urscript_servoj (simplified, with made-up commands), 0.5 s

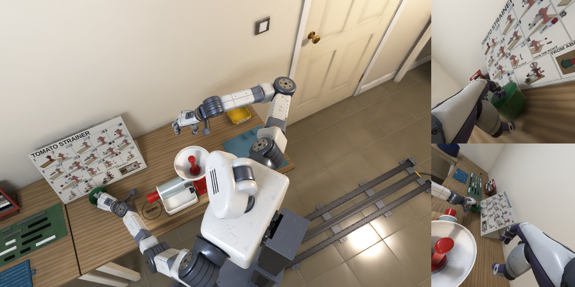R joints 56 76 -46 137 66 -63 33, 457 -229 1194, 17 4 -98, 87 46 17, 51, tips 15 14 124, 23 80 126, 6 80 125, -10 40 66, -21 39 60. L joints 35 8 -34 45 -43 -23 77, 759 176 852, 50 4 -86, -86 -8 -50, 62, tips 15 -9 124, 23 -85 126, 6 -88 125, -10 -40 66, -22 -39 59. Torso joints 839. Base. Camera -89 256 2270, 32 -40 -86, -85 -52 -7
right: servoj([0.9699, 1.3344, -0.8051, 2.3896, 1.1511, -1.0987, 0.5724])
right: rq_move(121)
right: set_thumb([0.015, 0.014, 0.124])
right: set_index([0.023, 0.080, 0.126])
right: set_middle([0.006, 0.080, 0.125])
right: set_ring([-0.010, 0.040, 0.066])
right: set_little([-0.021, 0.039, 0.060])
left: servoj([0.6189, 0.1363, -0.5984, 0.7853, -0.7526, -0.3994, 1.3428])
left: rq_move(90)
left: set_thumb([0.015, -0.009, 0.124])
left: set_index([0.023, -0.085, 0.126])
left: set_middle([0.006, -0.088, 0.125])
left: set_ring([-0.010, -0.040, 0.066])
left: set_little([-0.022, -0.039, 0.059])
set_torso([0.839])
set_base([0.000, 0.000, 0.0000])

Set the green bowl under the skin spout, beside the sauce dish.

right: servoj([0.9706, 1.3348, -0.8044, 2.3893, 1.1525, -1.0984, 0.5718])
right: rq_move(120)
right: set_middle([0.006, 0.081, 0.125])
right: set_little([-0.021, 0.039, 0.059])
left: servoj([0.6354, 0.1066, -0.5779, 0.7028, -0.8737, -0.3615, 1.4422])
left: rq_move(153)
left: set_thumb([0.016, -0.023, 0.124])
left: set_index([0.023, -0.072, 0.125])
left: set_middle([0.006, -0.074, 0.125])
left: set_little([-0.021, -0.039, 0.059])
set_base([0.000, 0.000, -0.0001])
